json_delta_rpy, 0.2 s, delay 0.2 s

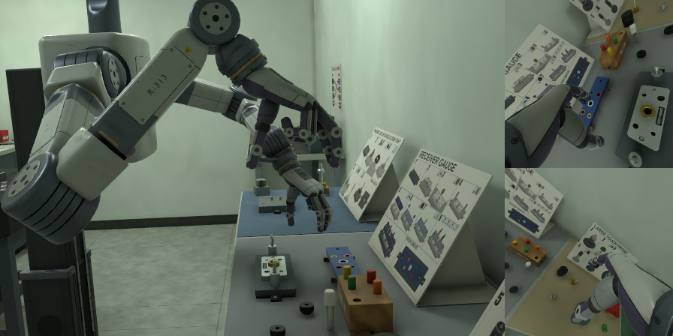R 433 -442 355, 0 0 -100, 100 0 0, 96, tips 15 -12 123, 23 106 124, 6 106 125, -10 40 66, -21 39 59. L 486 72 114, 0 -1 -100, -78 63 -1, 77, tips 15 -1 124, 24 -92 126, 7 -93 125, -10 -40 66, -22 -40 59. Base. Camera 394 -1227 475, -3 99 -16, 100 2 -5

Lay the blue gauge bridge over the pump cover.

{"left": {"position": {"x": 27.8, "y": -10.5, "z": -22.2}, "rotation": {"roll": -0.1, "pitch": 0.3, "yaw": 12.3}}}
